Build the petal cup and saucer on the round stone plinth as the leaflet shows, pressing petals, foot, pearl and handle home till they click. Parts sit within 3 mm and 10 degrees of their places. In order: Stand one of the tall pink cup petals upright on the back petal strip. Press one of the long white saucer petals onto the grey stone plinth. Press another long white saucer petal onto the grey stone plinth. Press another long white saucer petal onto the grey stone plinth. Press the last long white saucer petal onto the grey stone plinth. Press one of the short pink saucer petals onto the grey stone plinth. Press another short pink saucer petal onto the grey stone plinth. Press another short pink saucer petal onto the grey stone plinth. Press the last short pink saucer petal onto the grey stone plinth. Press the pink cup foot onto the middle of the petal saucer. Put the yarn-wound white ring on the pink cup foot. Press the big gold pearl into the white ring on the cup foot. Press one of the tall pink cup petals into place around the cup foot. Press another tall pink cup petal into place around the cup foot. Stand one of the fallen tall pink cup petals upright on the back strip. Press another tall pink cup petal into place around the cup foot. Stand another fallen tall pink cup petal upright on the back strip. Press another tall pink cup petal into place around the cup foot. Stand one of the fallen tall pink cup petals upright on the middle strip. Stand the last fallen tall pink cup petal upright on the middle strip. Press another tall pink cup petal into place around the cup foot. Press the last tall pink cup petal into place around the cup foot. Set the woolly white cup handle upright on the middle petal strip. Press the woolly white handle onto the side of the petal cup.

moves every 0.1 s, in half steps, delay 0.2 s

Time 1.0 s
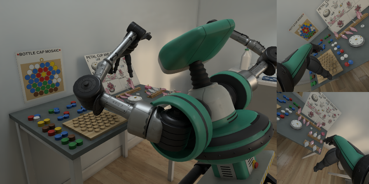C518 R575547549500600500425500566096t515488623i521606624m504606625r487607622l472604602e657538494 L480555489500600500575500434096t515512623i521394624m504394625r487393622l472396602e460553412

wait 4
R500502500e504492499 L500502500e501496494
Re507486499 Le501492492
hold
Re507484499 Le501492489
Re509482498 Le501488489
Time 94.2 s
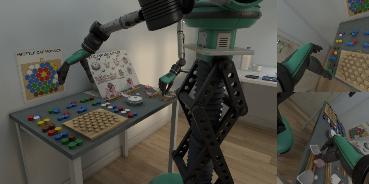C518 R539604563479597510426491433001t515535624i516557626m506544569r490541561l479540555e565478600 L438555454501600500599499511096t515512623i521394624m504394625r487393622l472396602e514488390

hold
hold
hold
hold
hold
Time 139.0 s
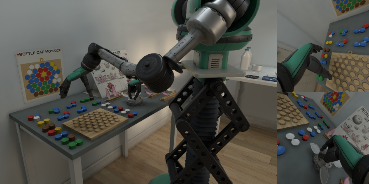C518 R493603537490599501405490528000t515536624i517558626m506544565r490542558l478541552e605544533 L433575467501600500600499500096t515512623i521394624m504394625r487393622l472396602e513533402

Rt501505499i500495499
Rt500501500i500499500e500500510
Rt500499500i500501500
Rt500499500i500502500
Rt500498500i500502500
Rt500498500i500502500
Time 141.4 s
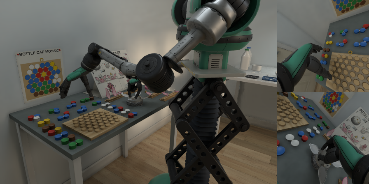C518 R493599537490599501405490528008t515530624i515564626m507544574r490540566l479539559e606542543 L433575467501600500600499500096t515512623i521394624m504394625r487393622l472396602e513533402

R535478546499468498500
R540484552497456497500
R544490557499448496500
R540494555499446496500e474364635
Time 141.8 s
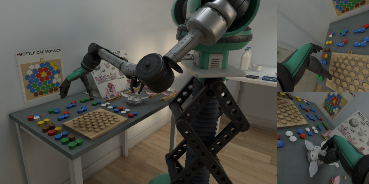C518 R499594545490600499401491512009t515530624i515564626m507544574r490540566l479539559e609528564 L433575467501600500600499500096t515512623i521394624m504394625r487393622l472396602e513533402

R533496546499454496500e468392594
R525496536497464497500e490446535
R524498535499466496500e509488498
R529500541500460497500e515502487
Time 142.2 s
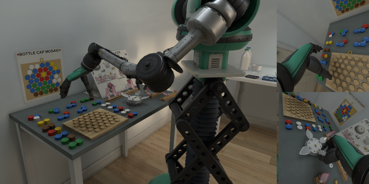C518 R506592555494600496403493477009t515530624i515564626m507544574r490540566l479539559e605507583 L433575468501600500600499500096t515512623i521394624m504394625r487393622l472396602e513533402

R534504547500452497500e509504492
R536506550499450496500e505518488
R534506550499450496500e502534483
R531510544500456497500e498540481
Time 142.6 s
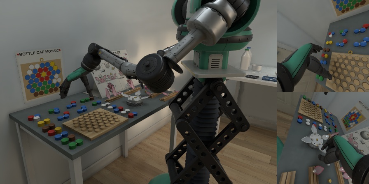C518 R512592564498600494414495450009t515530624i515564626m507544574r490540566l479539559e607508580 L433575467501600500600499500096t515512623i521394624m504394625r487393622l472396602e513533402

R528514537500464497500e491536486
R522518526500476497500e491530489
R514520517e494524489
R508516509502496499500e498520488
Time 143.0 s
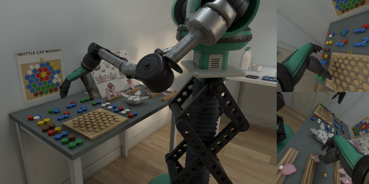C518 R519595573501600494432496427009t515530624i515564626m507544574r490540566l479539559e606516577 L433575467501600500600499500096t515512623i521394624m504394625r487393622l472396602e513533402

R503508503e498518488
R501504502e500518487
R500502500500500500500e500516487
Re500512490
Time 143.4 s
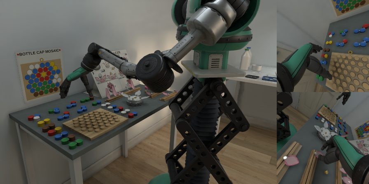C518 R520598574502600494434497425009t515530624i515564626m507544574r490540566l479539559e606520575 L433575467501600500600499500096t515512623i521394624m504394625r487393622l472396602e513533402

hold
hold
R502506496
R506514492
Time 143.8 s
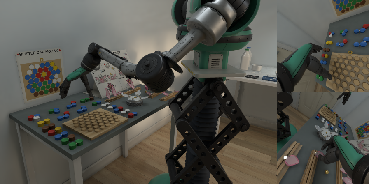C518 R520598574502600494434497425009t515530624i515564626m507544574r490540566l479539559e606521573 L433575467501600500600499500096t515512623i521394624m504394625r487393622l472396602e513533402

R508524491502502499500
R508528494
R506526495
R503524497
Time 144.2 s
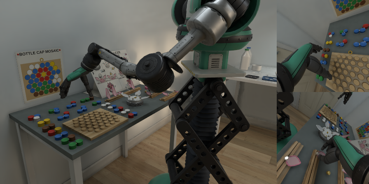C518 R521601573502600494433497426009t515530624i515564626m507544574r490540566l479539559e607522572 L433575467501600500600499500096t515512623i521394624m504394625r487393622l472396602e513533403

R500518500
R500512500
hold
hold
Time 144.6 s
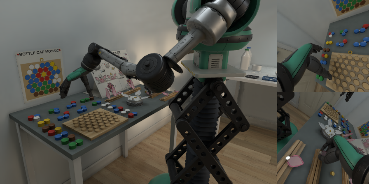C518 R522606572502600494433497426009t515530624i515564626m507544574r490540566l479539559e606524571 L433575467501600500600499500096t515512623i521394624m504394625r487393622l472396602e513533403

Rt500503500i500495500
R500500500t500505500i501493500
Rt500505500i501493500
Rt500505500i501493500
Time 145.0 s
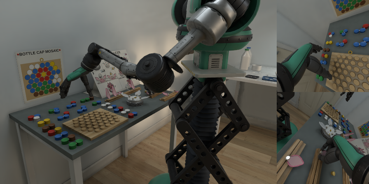C518 R522606572502600494433498426005t515532624i515560626m507544574r490540566l479539559e606524571 L433575467501600500600499500096t515512623i521394624m504394625r487393622l472396602e513533403

Rt500501500i500496500
Rt500504498i501493497m500500499r500500499l500500499
R500498500t500505498i501493497m500500497r500500497l500500498
R500494500t501510498i502491497l500500497
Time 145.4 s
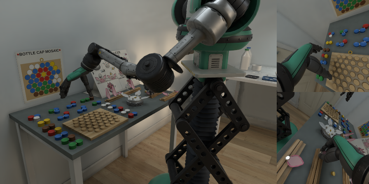C518 R522606572502600494433497426002t515533625i516556627m507543574r490540566l479539559e606524571 L433575467501600500600499500096t515512623i521394624m504394625r487393622l472396602e513533403

R500486500i501492498m500500497r500500497
R500480500t501509498m500500497r500501497l501501498
R500478500t501508498m500500497l501501498
R500484500
